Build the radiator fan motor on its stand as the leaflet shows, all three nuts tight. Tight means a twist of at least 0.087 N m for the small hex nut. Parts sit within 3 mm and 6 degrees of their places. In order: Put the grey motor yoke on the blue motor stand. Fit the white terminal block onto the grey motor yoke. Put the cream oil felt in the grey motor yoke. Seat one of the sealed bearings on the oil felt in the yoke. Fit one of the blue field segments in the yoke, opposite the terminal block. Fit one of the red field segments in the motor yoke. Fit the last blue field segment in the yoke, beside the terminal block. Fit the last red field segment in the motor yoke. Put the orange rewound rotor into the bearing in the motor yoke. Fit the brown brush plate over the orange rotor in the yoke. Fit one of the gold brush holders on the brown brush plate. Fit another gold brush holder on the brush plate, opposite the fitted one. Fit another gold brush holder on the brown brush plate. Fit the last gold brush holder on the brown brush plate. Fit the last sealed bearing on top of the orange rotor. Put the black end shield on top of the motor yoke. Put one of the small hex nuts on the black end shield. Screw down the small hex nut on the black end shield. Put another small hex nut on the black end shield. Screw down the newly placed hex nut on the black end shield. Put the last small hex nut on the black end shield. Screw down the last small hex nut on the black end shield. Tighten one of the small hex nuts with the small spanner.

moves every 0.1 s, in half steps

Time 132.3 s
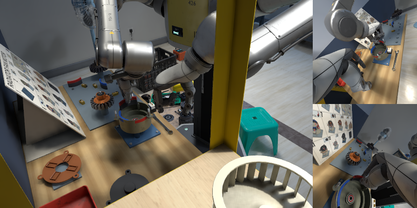C534 R470612428497600509458490590000t517541634i518556636m507549567r489546560e467537478 L507598387500600500598500480031t513482634i516417635m507453580r489456571e611526400

R501504506t502517494
R501504504t502517494
R501502504t502517494
R501502504t502517494
R499502504t502517494
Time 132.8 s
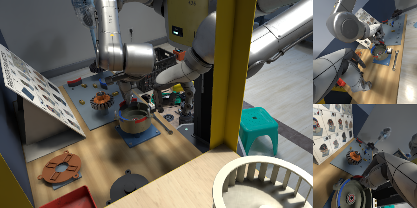C534 R470614428497600509458490590000t517541634i518556636m507549567r489546560e467538478 L507598387500600500598500480031t513482634i516417635m507453580r489456571e611526400

R499504504t502517494
Rt502517494
R501500504t502517494
R501500504t502517494
Rt502517494
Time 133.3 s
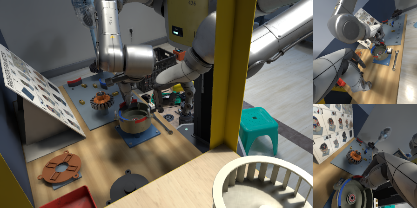C534 R470615428497600509458490590000t517541634i518556636m507549567r489546560e467539477 L507598387500600500598500480031t513482634i516417635m507453580r489456571e611526400

Rt502517494
Rt502517494
Rt502517494
Rt502517494
Rt502517494
R500498506t502517494
Rt502517494
Rt502517494
Rt502517494i503484494
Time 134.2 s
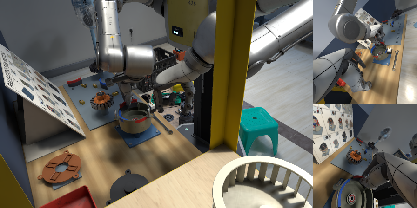C534 R470615429497600509458490590000t517541634i518556636m507549567r489546560e466538478 L507598387500600500598500480031t513482634i516417635m507453580r489456571e611526400

Rt502517494
Rt501509497i501492497
Rt500499500i498499499
Ri498500500
R501498504t500499500i499500500
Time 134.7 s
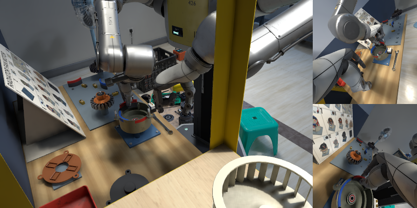C534 R470615429497600509458490590000t517539634i519557636m507549567r489546560e466538478 L507598387500600500598500480031t513482634i516417635m507453580r489456571e611526400

Ri499501500
Rt500499500i499501499
Rt499496499i498506499m500500501r500500501
Rt499493499i498512498m500499505r500498505
Rt499494500i498514498m500499506r500497507
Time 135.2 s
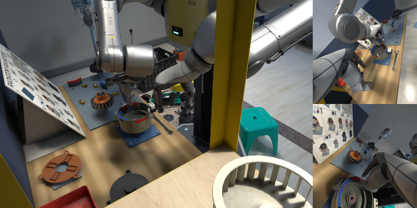C534 R470615429497600509458490590006t516533633i517563634m507548571r489545563e467539478 L507598387500600500598500480031t513482634i516417635m507453580r489456571e611526400

Rt500498501i499507500m500498508r500498507
Rt500501501m500500504r500499506
Rt500503500i500498501r500500504
R501496504m500500502
R501492504m500500502
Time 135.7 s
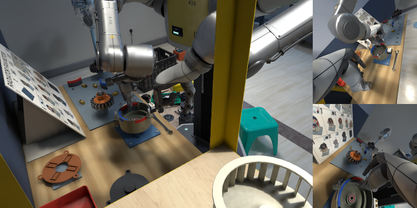C534 R470615429497600509458490590008t516534634i517567635m507547577r489543571e467538478 L507598387500600500598500480031t513482634i516417635m507453580r489456571e611526400

R499492504t500501500i500499500m500500502
Rm500500502
Rm500500502
Rm500500502
hold
R501486504498496499500t499496500i499504500
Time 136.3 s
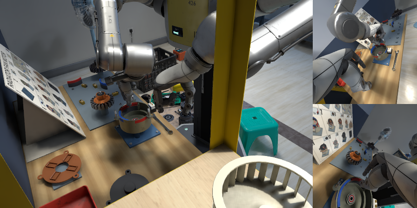C534 R470614429497600509458490590007t516534634i517567635m507547580r489543571e466538478 L507598387500600500598500480031t513482634i516417635m507453580r489456571e611526400

R501464504493490496500
R501452504488486495500i500503500
R500454506488482493500
R498466509490480494500
R496484509495478497500
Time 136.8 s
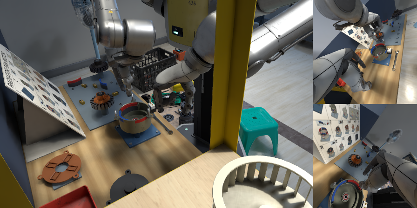C534 R470604429501600500444501583012t515531634i517570635m507547580r489543571e462526483 L507598387500600500598500480031t513482634i516417635m507453580r489456571e611526400

R495494514500474498500
R493496520500472500500
R489496530500472500500
R485496539500470500500
R483496546500470500500
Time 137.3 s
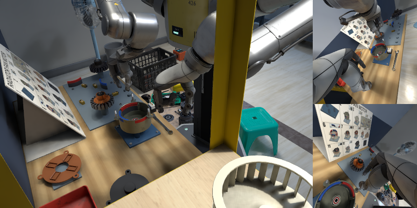C534 R467604436501600500423501564012t515530634i517570635m507547580r489543571e457518489 L507598387500600500598500480031t513482634i516417635m507453580r489456571e611526400

R480496550500470500500
R477496555500468500500
R474496560500466500500
R474496562500466500500
R475498564500466500500
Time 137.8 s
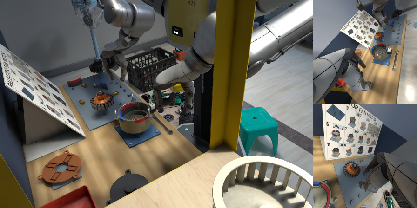C534 R460603451501600499407502536012t515530634i517570635m507547580r489543571e447508502 L507598387500600500598500480031t513482634i516417635m507453580r489456571e611526400

R472498561502466500500
R471498557502466501500
R474500554500466502500
R478502551500466500500
R477502549500466500500
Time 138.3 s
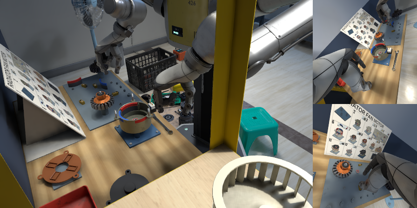C534 R452604465501600500400501504012t515530634i517570635m507547580r489543571e437502517 L507598387500600500598500480031t513482634i516417635m507453580r489456571e611526400

R473504550500466500500
R473506550500466500500
R473510548500466500500e471496557
R473512548500468502500
R474512546500468502500
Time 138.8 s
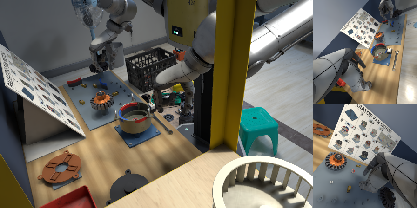C534 R445607477500600500404501471012t515530634i517570635m507547580r489543571e428501534 L507598387500600500598500480031t513482634i516417635m507453580r489456571e611526400

R478516543500468500500
R479522540500470500500
R479524538500472500500
R482522533500472500500
R483522529500472500500
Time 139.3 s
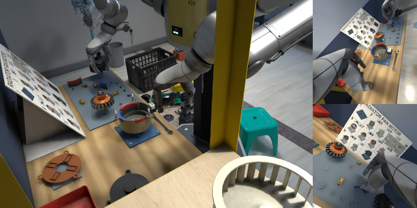C534 R439613487500600501417501445012t515530634i517570635m507547580r489543571e419504549 L507598387500600500598500480031t513482634i516417635m507453580r489456571e611526400

R485524524500472500500
R487526522500476500500
R486528518500478500500
R489532513498480500500e486522518
R492540510498482500500e484526504
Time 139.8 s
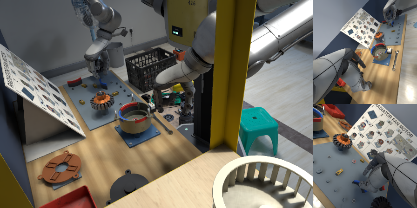C534 R436622491500600501431501428012t515530634i517570635m507547580r489543571e414510558 L507598387500600500598500480031t513482634i516417635m507453580r489456571e611526400

R498534509500488500500
hold
hold
R500498502
hold
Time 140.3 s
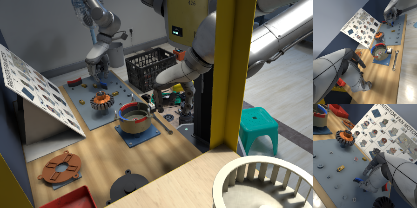C534 R436625491500600501433501425012t515530634i517570635m507547580r489543571e413513558 L507598387500600500598500480031t513482634i516417635m507453580r489456571e611526400

hold
hold
R500500500
hold
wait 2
R497508503500498498500
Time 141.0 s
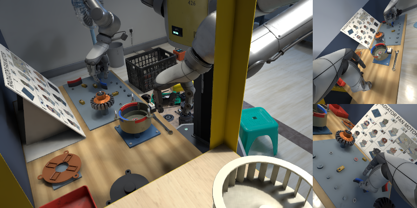C534 R436625491500600501434501425012t515530634i517570635m507547580r489543571e413513558 L507598387500600500598500480031t513482634i516417635m507453580r489456571e611526400

R495520505
R495526505498498500500
R495524503
R499514502
hold
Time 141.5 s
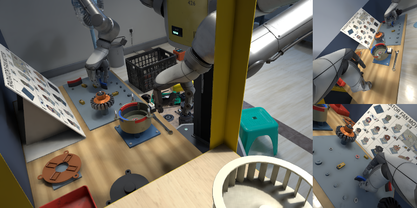C534 R434631491501600501435501424012t515530634i517570635m507547580r489543571e410518557 L507598387500600500598500480031t513482634i516417635m507453580r489456571e611526400

R501498504
hold
Rt501502500i500498500
Rt501506500i500495500
hold
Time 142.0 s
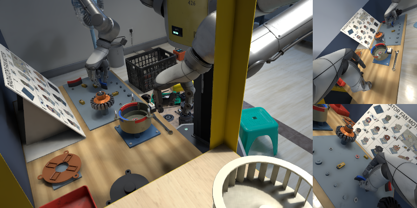C534 R434631491500600500435501424007t516534634i517567636m507547580r489543571e410518557 L507598387500600500598500480031t513482634i516417635m507453580r489456571e611526400

Rt501505500i501495500
Rt501504500i501495500
Rt501504500i501495500
Rt501504500i500495500
Rt501504500i500495500
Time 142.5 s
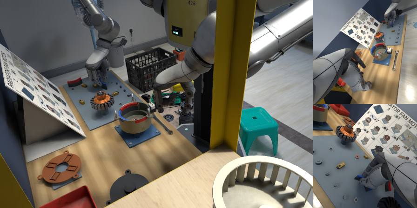C534 R434631491500600500435501424000t517540634i518560636m507547580r489543571e410518557 L507598387500600500598500480031t513482634i516417635m507453580r489456571e611526400

Rt500504500i500495500
Rt500502499i500497499
Rt501508497i502491496m500500498r500500498
Rt501514494i503485493m500500496r500500497
Rt502518493i503485492r500500497
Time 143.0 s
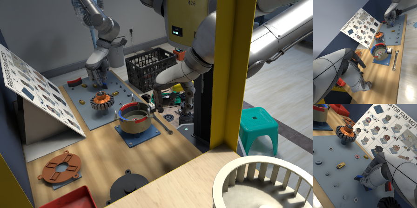C534 R434631491500600500435501424000t517542634i518557635m507548577r489543569e410518557 L507598387500600500598500480031t513482634i516417635m507453580r489456571e611526400

Rt502517494i503484493m500500497r500500497
Rt501516494m500500497r500500497
Rt501515495m500500497r500500497
Rt501515495i500482493m500500497r500500497
Rt501515495i500482493m500500497r500501497
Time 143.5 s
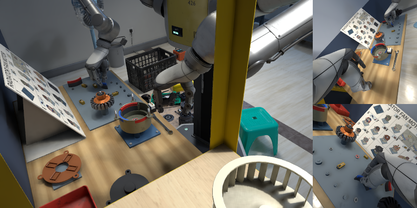C534 R434631491500600500435501424000t517542634i517558636m507548573r489543564e410518557 L507598387500600500598500480031t513482634i516417635m507453580r489456571e611526400

hold
Rt502516494i503483493m500500497r500501498
Rt502516494m500500497r500501498
Rt502516494m500501497
Rt502516494r500501499
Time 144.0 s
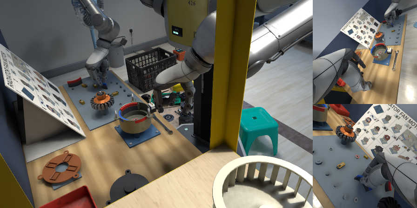C534 R434631491500600500435501424000t517542634i518557636m507548568r489545561e410518557 L507598387500600500598500480031t513482634i516417635m507453580r489456571e611526400

R500496502t502516494r500502499
R500482502t502516494
R501468504t502516494
R501462504500502500500t502516494
R500464502500504500500t502516494e515470511
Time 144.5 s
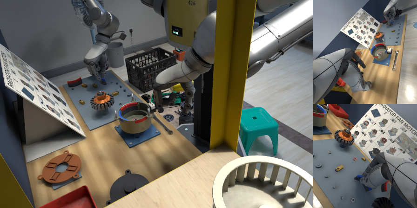C534 R434625492500600500434500425000t517542634i518557636m507549568r489547560e412514560 L507598387500600500598500480031t513482634i516417635m507453580r489456571e611526400

R502466500500512500500t502516494e516472498
R503470497500520500500t502516494
R506470492500522500500t502516494
R510470489502524500500t502516494
R513472486502526500500t502516494
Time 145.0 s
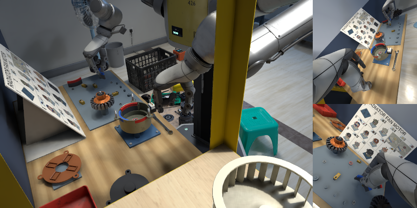C534 R436616489501600501420501440000t517542634i518557636m507549568r489547560e416508557 L507598387500600500598500480031t513482634i516417635m507453580r489456571e611526400

R518472481500526500500t502516494
R519472479500526502500t502516494
R519474479500526502500t502516494
R522480480500528500500t502516494
R522482480500530500500t502516494e525488444
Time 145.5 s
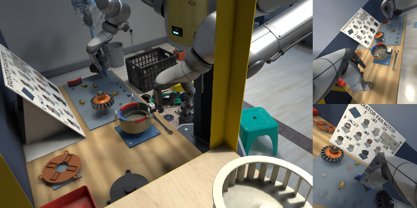C534 R441610483500600500407501462000t517542634i518557636m507549568r489547560e422503545 L507598387500600500598500480031t513482634i516417635m507453580r489456571e611526400

R520484483500530500500t502516494e526488446
R518486483500530500500t502516494
R518488483500530500500t502516494
R518486483500530500500t502516494
R520486481500530500500t502516494
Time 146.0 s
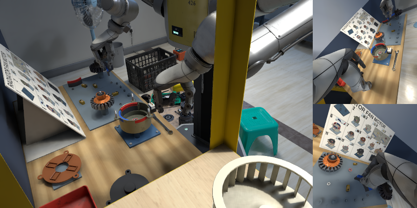C534 R446606478500600500400500491000t517542634i518557636m507549568r489547560e428501532 L507598387500600500598500480031t513482634i516417635m507453580r489456571e611526400

R519488479500532500500t502516494
R519488477500532500500t502516494
R519488479500532500500t502516494
R517490479500534500500t502516494e525504461
R517490477500534498500t502516494e523506461
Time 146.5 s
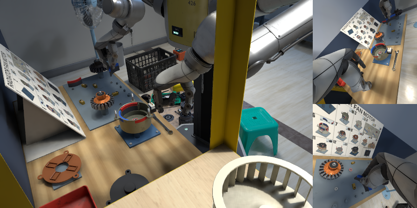C534 R451603471500600500403500523000t517542634i518557636m507549568r489547560e435502520 L507598387500600500598500480031t513482634i516417635m507453580r489456571e611526400

R519490477500534498500t502516494
R519492479500534500500t502516494
R519494479500534500500t502516494
R519494477500534500500t502516494
R519494477500534500500t502516494
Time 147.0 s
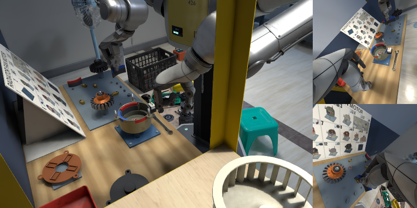C534 R457601464500600501415500553000t517542634i518557636m507549568r489547560e441504511 L507598387500600500598500480031t513482634i516417635m507453580r489456571e611526400

R519496479500534500500t502516494
R517498479500534498500t502516494
R517496477498534499500t502516494
R517496477498534500500t502516494
R517496477500534500500t502516494e520518472
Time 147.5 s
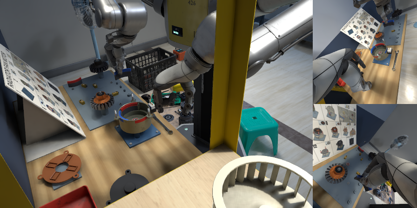C534 R462601457501600500438500578000t517542634i518557636m507549568r489547560e445509503 L507598387500600500598500480031t513482634i516417635m507453580r489456571e611526400

R517494477500534500500t502516494
R517494477498534500500t502516494
R516496480500534498500t501516494
R514498480500534498500t501516494
R514498480498534500500t501516494
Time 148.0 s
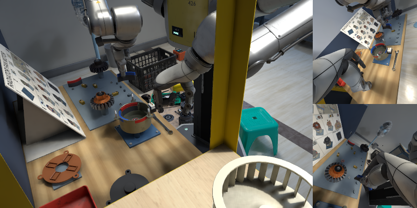C534 R466600451501600500467500594000t517542634i518557636m507549568r489547560e448514497 L507598387500600500598500480031t513482634i516417635m507453580r489456571e611526400

R516498480498534500500t501516494
R516496480500534500500t501516494
R514498480500532500500t501516494
R514498480498532499500t501516494
R514498480498532499500t501516494
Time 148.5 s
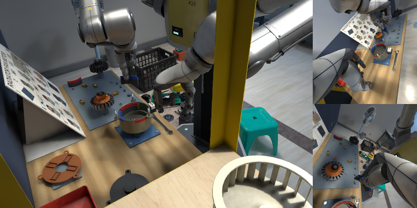C534 R471599444501600500498500600000t517542634i518557636m507549568r489547560e450520493 L507598387500600500598500480031t513482634i516417635m507453580r489456571e611526400

R514498480500532500500t501516494
R514498480500532500500t501516494e510520483
R516498482498530500500t501516494
R516498482498530500500t501516494
R514498480500530498500t501516494
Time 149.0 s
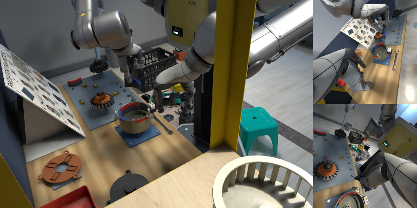C534 R475599438500600500528500596000t517542634i518557636m507549568r489547560e452524489 L507598387500600500598500480031t513482634i516417635m507453580r489456571e611526400

R516498480501528496500t501516494
R519500477501528496500t501516494
R520500474499528496500t501516494
R518502475499526496500t501516494
R519502477501526498500t501516494
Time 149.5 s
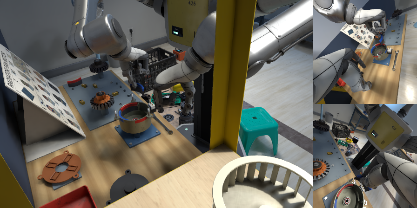C534 R480600430503600501552497585000t517542634i518557636m507549568r489547560e453531486 L507598387500600500598500480031t513482634i516417635m507453580r489456571e611526400

R517504479501526498500t501516494
R514506482501524496500t501516494
R509506487499524496500t501516494
R507508494500522498500t501516494
R502512501500514498500t501516494
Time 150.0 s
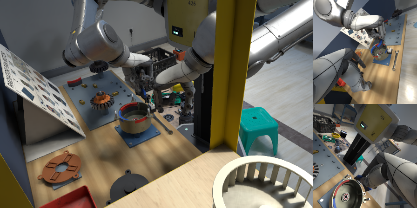C534 R484602426506600502569495572000t517542634i518557636m507549568r489547560e452536484 L507598387500600500598500480031t513482634i516417635m507453580r489456571e611526400

R501520504500508498500t501516494
R501530504t501516494
R501536504t501516494
R501524504t501516494e505514495
Rt501516494
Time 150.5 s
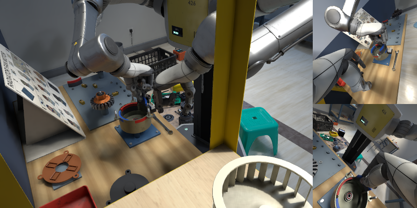C534 R484610426507600502571494570000t517542634i518557636m507549568r489547560e451540484 L507598387500600500598500480031t513482634i516417635m507453580r489456571e611526400

Rt501516494
Rt501516494
Rt501516494
Rt501516494
Rt501516494
R503500505t501516494
Rt501516494
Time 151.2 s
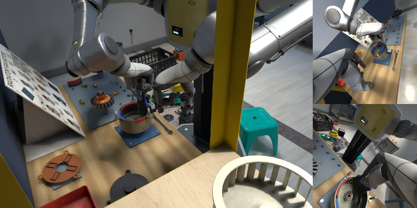C534 R484610426507600501571494570000t517542634i518557636m507549568r489547560e451539484 L507598387500600500598500480031t513482634i516417635m507453580r489456571e611526400

R503500505t501516494
Rt501516494
R501502504t501516494
R501504504t501516494
R501504504t501516494
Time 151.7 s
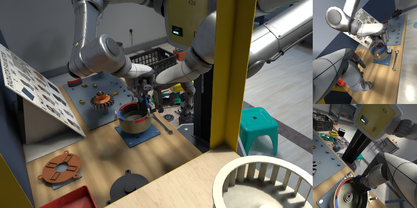C534 R484611426507600501571494570000t517542634i518557636m507549568r489547560e451540484 L507598387500600500598500480031t513482634i516417635m507453580r489456571e611526400

R501502504t501516494
R501502504498500500500t501516494
R501504504t501516494
R501504504t501516494
R501504504t501516494
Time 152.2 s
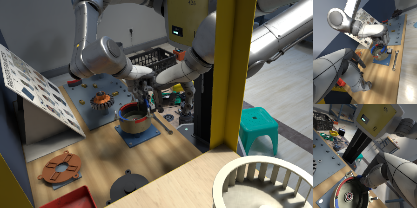C534 R485612426506600501571495570000t517542634i518557636m507549568r489547560e451540484 L507598387500600500598500480031t513482634i516417635m507453580r489456571e611526400

R500504502t501516494
R500506502t501516494
R501498504t501516494
Rt501515494
R500496502t501516494
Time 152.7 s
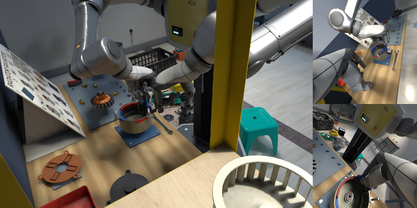C534 R485613426506600501571495570000t517542634i518557636m507549568r489547560e451540484 L507598387500600500598500480031t513482634i516417635m507453580r489456571e611526400

Rt501516494
Rt501516494
Rt501516494
Rt501516494
Rt501516494
R501500504t501516494
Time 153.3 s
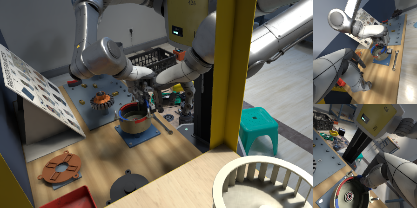C534 R485613426506600501571495570000t517542634i518557636m507549568r489547560e451541484 L507598387500600500598500480031t513482634i516417635m507453580r489456571e611526400

R499504504t501516494
R499504504t501516494
R501504504t501516494
R501504504t501516494
R501504504t501516494
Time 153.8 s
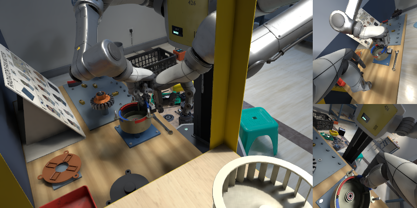C534 R485614426506600501571495570000t517542634i518557636m507549568r489547560e451541484 L507598387500600500598500480031t513482634i516417635m507453580r489456571e611526400

Rt501516494
Rt501516494
Rt501516494
Rt501516494
Rt501516494
Rt501516494
Rt501516494
Rt501516494
R500498506t501516494
Rt501515494
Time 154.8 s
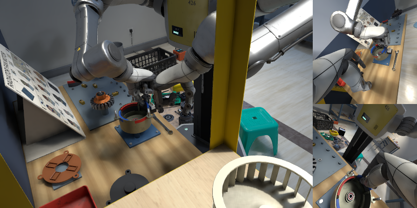C534 R485615427506600501571495570000t517542634i518557636m507549568r489547560e451542484 L507598387500600500598500480031t513482634i516417635m507453580r489456571e611526400

Rt501515494
Rt501516494
Rt501516495
Rt500508498i501491497
Rt500500499i500499500
Rt500500499i500501500
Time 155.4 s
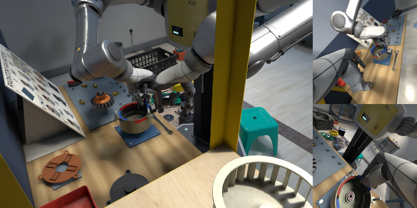C534 R485615427506600501571495570000t517541634i518558636m507549568r489547560e451541484 L507598387500600500598500480031t513482634i516417635m507453580r489456571e611526400

Rt500499500
Ri500501500
Rt500499500i500501500
Rt499496499i499505499m500500501
Rt499493499i499508499m500500502r500498505
